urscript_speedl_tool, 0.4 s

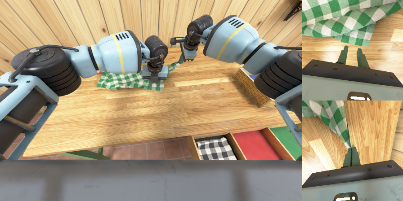R 177 354 535, -6 93 37, -15 -37 92, 2. L 18 401 376, 0 100 7, 100 0 -9, 28. Base. Head 0 55. Camera 1246, 0 82 57, 100 0 0

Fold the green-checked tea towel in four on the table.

speedl(in_tool([0.000, 0.000, 0.000, 0.00, 0.00, 0.00]), a=5) # right
rq_move(255) # right
speedl(in_tool([0.018, 0.033, 0.009, 0.00, -0.05, -0.05]), a=5) # left
rq_move(190) # left
set_base([0.000, 0.000, 0.000])
set_head([0.00, 0.00])
